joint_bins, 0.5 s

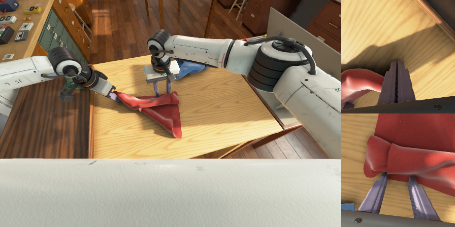R joints 80 -1 -95 59 -99 77 -134, 536 39 15, 8 2 -100, -27 96 0, 42. L joints 76 58 -92 107 -109 65 -155, 492 251 25, 25 -12 -96, 45 89 1, 2. Torso joints 355. Base. Head 0 60. Camera 136 0 507, 50 0 -87, 0 -100 0

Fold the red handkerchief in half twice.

125 137 134 135 132 121 124 65 128 128 128 128 128 128 128 0 128 128 128 128 128 128
